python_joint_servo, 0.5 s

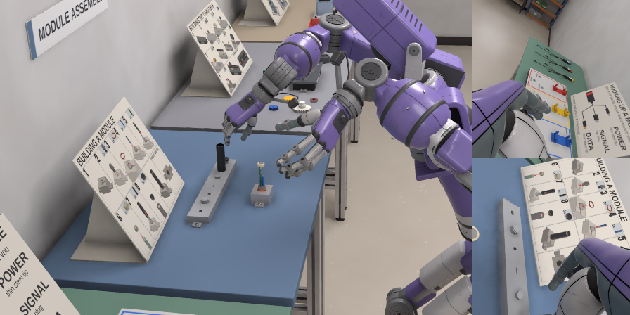R joints 142 38 -107 112 -118 60 -147, 575 -82 138, 30 -30 -91, 72 69 1, 23, tips 15 21 125, 15 73 126, 6 44 75, -10 40 66. L joints 106 111 -32 132 -110 92 -33, 378 482 372, 90 2 -43, 14 -95 26, 96, tips 15 12 123, 21 -106 124, 4 -106 125, -13 -107 122. Torso joints 363. Base. Camera 203 1880 988, 17 -89 -41, -99 -17 -5
right.servo_j([2.471, 0.671, -1.863, 1.955, -2.066, 1.042, -2.564])
right.gripper.move(0.023)
right.move_thumb(0.015, 0.021, 0.125)
right.move_index(0.015, 0.073, 0.126)
right.move_middle(0.006, 0.044, 0.075)
right.move_ring(-0.010, 0.040, 0.066)
left.servo_j([1.850, 1.946, -0.555, 2.303, -1.921, 1.601, -0.583])
left.gripper.move(0.096)
left.move_thumb(0.015, 0.012, 0.123)
left.move_index(0.021, -0.106, 0.124)
left.move_middle(0.004, -0.106, 0.125)
left.move_ring(-0.013, -0.107, 0.122)
torso.move(0.363)
base.move(0.000, 0.000, 0.000)

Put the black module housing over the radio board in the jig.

right.servo_j([2.417, 0.677, -1.879, 1.749, -2.023, 0.947, -2.734])
right.move_ring(-0.010, 0.041, 0.065)
